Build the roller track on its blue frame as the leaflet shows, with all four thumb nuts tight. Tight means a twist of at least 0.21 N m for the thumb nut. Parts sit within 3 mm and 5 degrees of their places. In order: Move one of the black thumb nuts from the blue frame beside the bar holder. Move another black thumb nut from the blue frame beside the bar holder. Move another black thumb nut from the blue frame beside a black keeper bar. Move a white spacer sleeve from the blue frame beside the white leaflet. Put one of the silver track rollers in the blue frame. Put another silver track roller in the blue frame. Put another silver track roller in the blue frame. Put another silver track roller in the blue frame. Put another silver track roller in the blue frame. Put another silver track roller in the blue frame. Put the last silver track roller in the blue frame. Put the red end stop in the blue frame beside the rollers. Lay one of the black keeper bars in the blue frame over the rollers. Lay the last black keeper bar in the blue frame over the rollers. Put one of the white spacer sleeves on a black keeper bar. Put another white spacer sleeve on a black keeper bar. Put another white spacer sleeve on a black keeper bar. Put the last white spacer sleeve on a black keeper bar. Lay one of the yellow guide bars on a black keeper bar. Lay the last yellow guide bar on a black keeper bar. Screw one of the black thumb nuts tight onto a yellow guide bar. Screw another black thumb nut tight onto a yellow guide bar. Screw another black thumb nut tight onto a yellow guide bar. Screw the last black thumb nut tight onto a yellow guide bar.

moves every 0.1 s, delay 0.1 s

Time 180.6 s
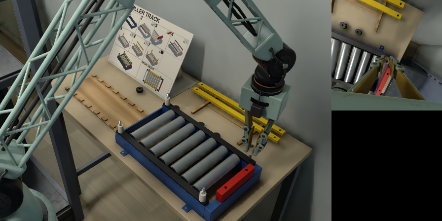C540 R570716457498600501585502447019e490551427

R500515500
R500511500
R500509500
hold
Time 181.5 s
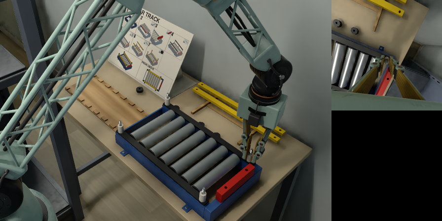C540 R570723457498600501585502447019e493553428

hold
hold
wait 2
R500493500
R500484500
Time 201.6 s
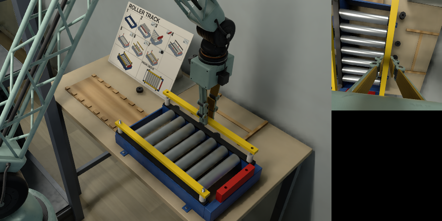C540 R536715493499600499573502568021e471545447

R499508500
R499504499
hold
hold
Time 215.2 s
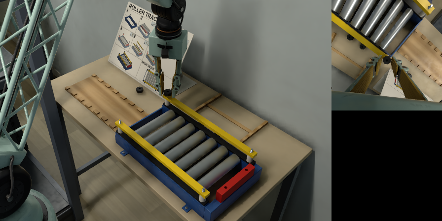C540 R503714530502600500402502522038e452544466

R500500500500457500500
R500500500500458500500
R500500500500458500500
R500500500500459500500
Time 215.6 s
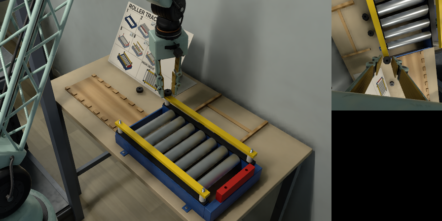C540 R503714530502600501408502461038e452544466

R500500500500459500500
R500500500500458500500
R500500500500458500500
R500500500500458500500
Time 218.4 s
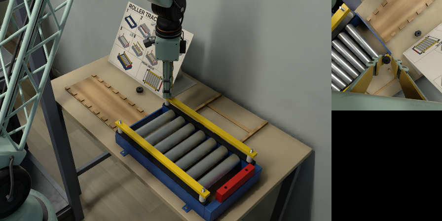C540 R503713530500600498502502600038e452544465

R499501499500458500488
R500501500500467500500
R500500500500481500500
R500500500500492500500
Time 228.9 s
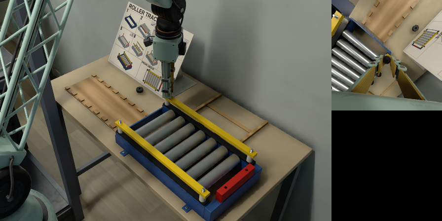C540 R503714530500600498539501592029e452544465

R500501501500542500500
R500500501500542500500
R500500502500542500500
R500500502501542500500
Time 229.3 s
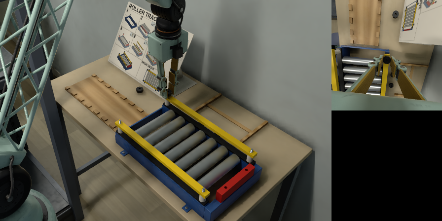C540 R502714530499600498581502559029e452544466

R500500502501542500500
R501500502501542500500
R501500502501541500500
R501501502501542500500
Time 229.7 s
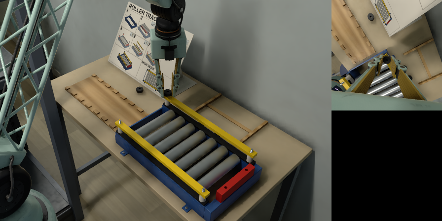C540 R502714530499600499600501502029e452544466

R501501502501542500500
R501501502501542500500
R501501502501542500500
R501500502501542500500
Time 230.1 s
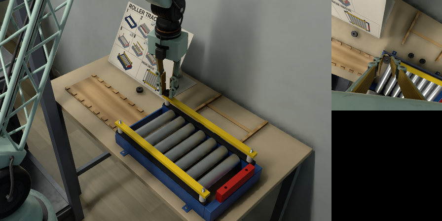C540 R502714530498600500583502444029e452544466

R502500502501542500500
R502500502501542500500
R502500501501541500500
R502500501501542499500
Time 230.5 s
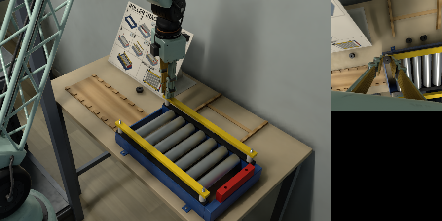C540 R502714530499600501535502406029e452544466

R502500501500542499500
R502500501500542500500
R502500501501542500500
R502500500501542499500
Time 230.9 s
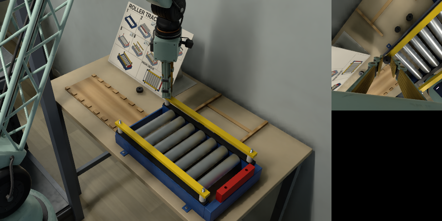C540 R502714530499600502475501403029e452544466

R502500500500542499500
R502500500500542499500
R502500500500542500500
R501500500500542500500
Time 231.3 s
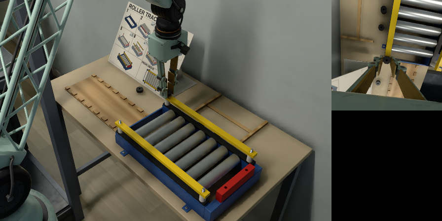C540 R503714530501600501424502436029e452544466

R501500500500542500500
R501500500500541500500
R501500500500542500500
R501500499500542500500
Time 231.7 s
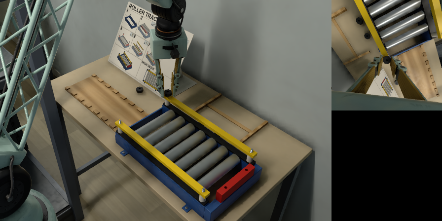C540 R503714530501600500400501499029e452544466

R500500499500538500515
R500500499500525500509
R500500499500512500500
R500500500
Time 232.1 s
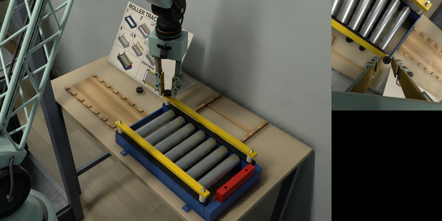C540 R503714530502600500407501538038e452544466

hold
hold
hold
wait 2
R500500500500483500500
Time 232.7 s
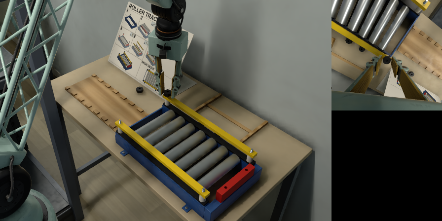C540 R503714530502600500407501538038e452544466

R500500500500466500500
R500500500500458500500
R500500500500458500500
R500500500500458500500
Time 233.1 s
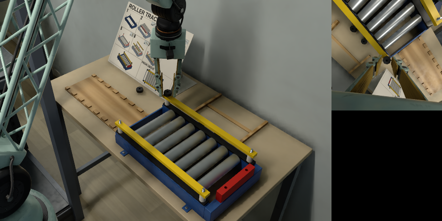C540 R503714530502600500400502500038e452544466

R500500500500458500500
R500500500500458500500
R500500500500458500500
R500500500500458500500
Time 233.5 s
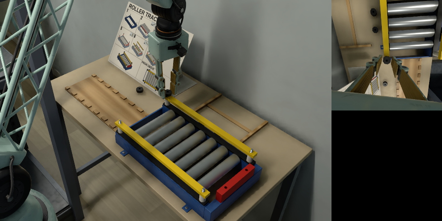C540 R503714530501600501419502442038e452544466

R501500500500458500500
R501500500500458500500
R500500500500459500500
R499500500500459500500
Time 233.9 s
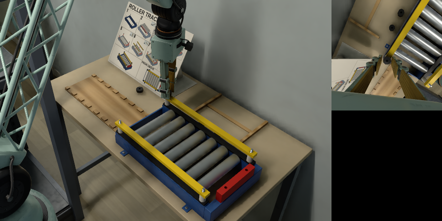C540 R503714531500600502468502405038e452544466

R500500500500458500500
R500500500500458500500
R500500500500458500500
R500500500500458500500
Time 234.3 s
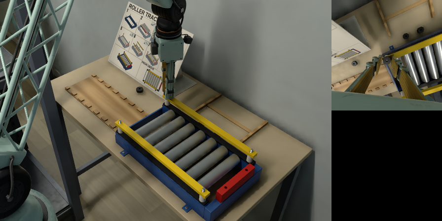C540 R503714531499600502535502406038e452544466

R500500500500458500500
R500500500500458500500
R500500500500458500500
R500500500500458500500
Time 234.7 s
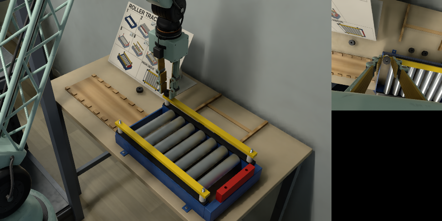C540 R503714531498600501578502438038e452544466

R500500500500459500500
R500500500500459500500
R500500500500458500500
R500501500500458500500
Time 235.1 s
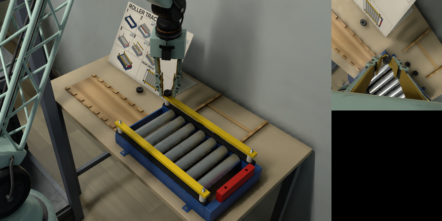C540 R503714531498600500600502494038e452544466

R500500500500458500500
R500500500500458500500
R500500500500458500500
R500500500500459500500
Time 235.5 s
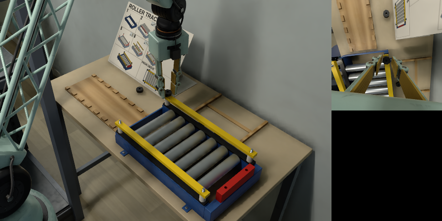C540 R502714530499600499585502553038e452544466

R500500500500458500500
R500500500501458500500
R500500500500458500500
R500500500500458500500
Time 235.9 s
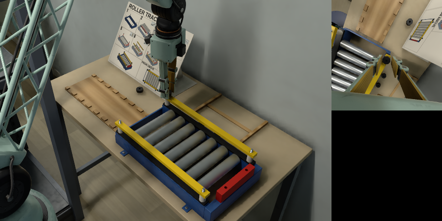C540 R502714530499600498538502592038e452544466

R500500501500458500500
R500500500500459500500
R500500500500459500487
R500500499500467500500
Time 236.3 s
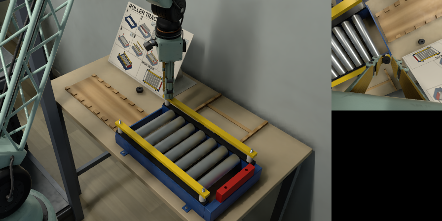C540 R503714530501600498478502598038e452544466

R500501499500480500500
R500500500500492500500
hold
R500500500500500500495
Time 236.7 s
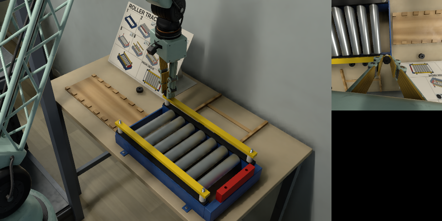C540 R503714530501600498447502585029e452544466

hold
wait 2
R500500500500517500500
R500500500500534500500
R500500500501542500500
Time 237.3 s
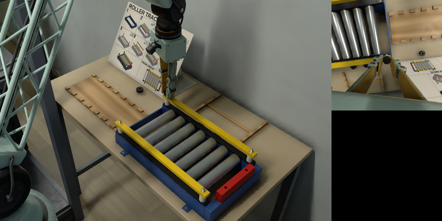C540 R503714530501600498461502592029e452544466

R500500500501543500500
R500500501500542500500
R500500501500542500500
R500500501500541500500
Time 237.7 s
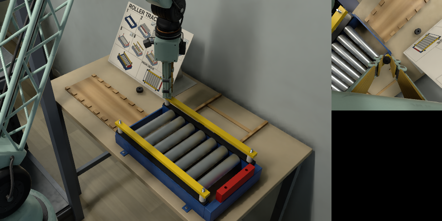C540 R503714530500600498522502597029e452544466

R500500501500542500500
R500500501501542500500
R500500501501542500500
R500500501500541500500
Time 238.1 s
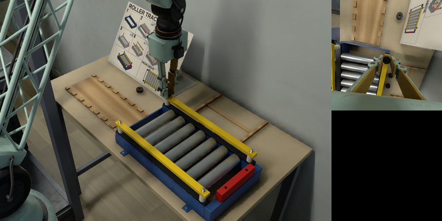C540 R502714530499600499579502561029e452544466

R500500501500542500500
R500500501500542500500
R500500501501542500500
R500500501501542500500
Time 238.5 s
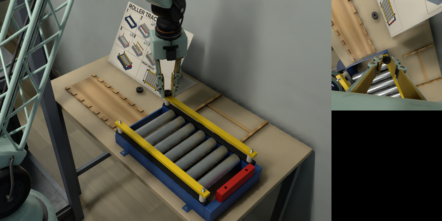C540 R502714530498600499600502504029e452544466

R500500501501542500500
R500500501500542500500
R500500501500542500500
R501500501500542500500
